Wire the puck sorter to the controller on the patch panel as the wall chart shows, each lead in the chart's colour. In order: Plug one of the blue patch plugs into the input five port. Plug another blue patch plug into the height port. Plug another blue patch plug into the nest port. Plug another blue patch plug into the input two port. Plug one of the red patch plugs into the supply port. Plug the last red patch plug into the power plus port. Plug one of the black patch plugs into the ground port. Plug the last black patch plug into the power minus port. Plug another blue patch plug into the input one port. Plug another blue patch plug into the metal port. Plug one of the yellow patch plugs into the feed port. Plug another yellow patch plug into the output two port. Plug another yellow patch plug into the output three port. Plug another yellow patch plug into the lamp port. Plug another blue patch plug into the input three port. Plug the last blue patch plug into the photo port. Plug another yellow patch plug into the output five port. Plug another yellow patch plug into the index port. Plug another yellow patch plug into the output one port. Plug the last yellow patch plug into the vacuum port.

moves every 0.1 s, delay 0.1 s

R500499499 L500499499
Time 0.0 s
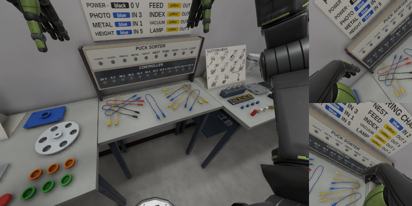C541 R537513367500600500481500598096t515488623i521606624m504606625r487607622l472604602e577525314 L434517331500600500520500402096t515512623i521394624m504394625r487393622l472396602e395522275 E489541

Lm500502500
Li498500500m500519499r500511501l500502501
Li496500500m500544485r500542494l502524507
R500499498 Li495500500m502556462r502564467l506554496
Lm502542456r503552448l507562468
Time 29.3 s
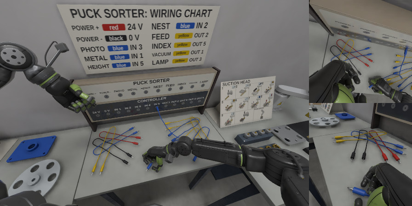C540 R493651304468585457420500560013t517527607i517567608m506543575r490540566l479539559e595589281 L445567326584549476534418454013t517473607i517433608m506457574r490460566l478461560e372553268 E513540

hold
Rt500504500i500495500
Rt500502500i500495500
Ri501495500
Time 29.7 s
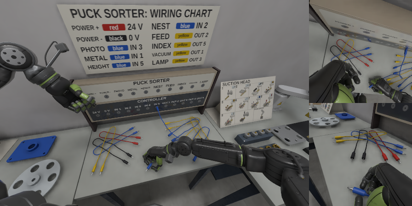C540 R493651304468585458420500560005t518532607i518560608m506543575r490540566l479539559e595589281 L445567326584549476534418454013t517473607i517433608m506457574r490460566l478461560e372553268 E513540

Rt500502500i501494500
Rt500503500i501494500
Rt500504500i500497500
Rt500503498i500496497m500500499r500500499
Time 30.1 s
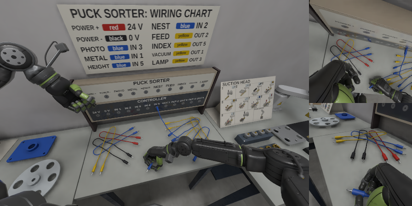C540 R493651304468585458420500560002t518533607i519556609m506543575r490540566l479539559e595589281 L445567326584549476534418454013t517473607i517433608m506457574r490460566l478461560e372553268 E513540

Rt501511494i502489493m500500497r500500497l500500498
Rt502517490i504483489
Rt502518490i504483489m500500497r500500497l500500497
Rm500500497r500500497
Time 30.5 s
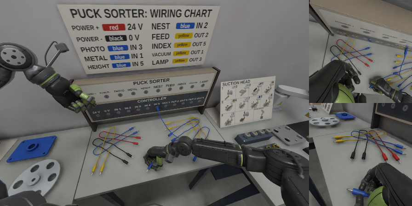C540 R493651304468585458420500560000t518534606i519555608m506544571r491540563l479539557e595589281 L445567326584549476534418454013t517473607i517433608m506457574r490460566l478461560e372553268 E513540

Rt502516491i504484490m500500497l501501498
Rt501512494i502488493m500500497r499500497l501501498
R501498499t501508496i502491495m500500497r499500497l501501498
R501496499m500500497l500500498
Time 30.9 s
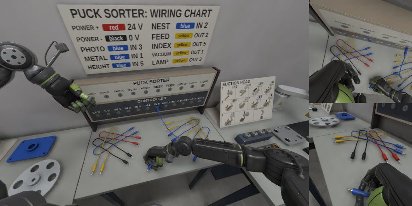C540 R494650304468585458420500560000t518534607i521555609m507544568r490540560l479540554e595588281 L445567326584549476534418454013t517473607i517433608m506457574r490460566l478461560e372553268 E513540

R500494499m500500497r500501497l500500498
R500491499m500500497l500500498
R501485499
R501481499t501509495m500501498r500501498l500501499
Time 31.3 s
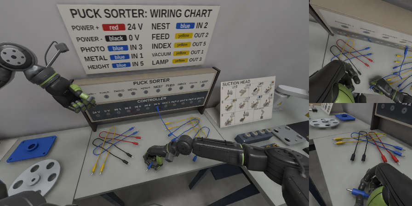C540 R494647304468585458420500560000t518534607i519555609m507544564r490541557l479540552e596587282 L445567326584549476534418454013t517473607i517433608m506457574r490460566l478461560e372553268 E513540

R501486499
Rt501510495i501490494r500501499l500501499
Rm500501499r500502499l500501499
hold
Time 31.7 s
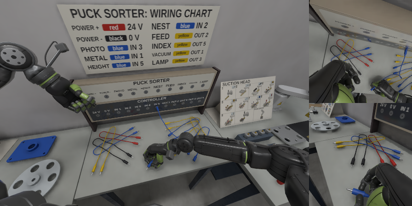C540 R494644304468585458420500560001t518534607i519555609m507545563r490542556l478541551e597585282 L445567326584549476534418454013t517473607i517433608m506457574r490460566l478461560e372553268 E513540

hold
R500492500500501500500t501511494
R500483504500503499500i502489493
R500470513499508498500
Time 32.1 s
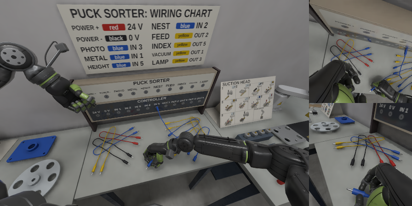C540 R493640305468585458421501562001t518534607i520555609m507545563r490543556l478542551e597583283 L445567326584549476534418454013t517473607i517433608m506457574r490460566l478461560e372553268 E513540

R499461523497514497500e499470512
R499456535495522495500t502512493i498488492
R498454542494527495500t503510494i496491494
R498452547493529495500
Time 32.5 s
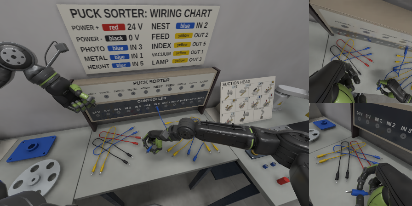C540 R492623319461585463443510582001t517534606i519555608m507545563r490543556l478542551e596569288 L445567326584549476534418454013t517473607i517433608m506457574r490460566l478461560e372553268 E513540

R499452548492529496500t503511494i501489494
R498452547492529497500t502513493i502488492
R498454544491530498500t502515492i502486491e476466513 Le499500500
R499460536491532499500t503517490i498484489
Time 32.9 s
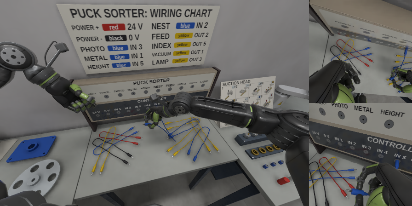C540 R491603340451582471483523596001t517534607i522555608m507545563r490543556l478542551e587556294 L445567326584549476534418454013t517473607i517433608m506457574r490460566l478461560e372553268 E513540

R501468527491533500500t504518489i500483488
R502478515490535501500
R503485506489537503500e486481503
R503488501490538504500
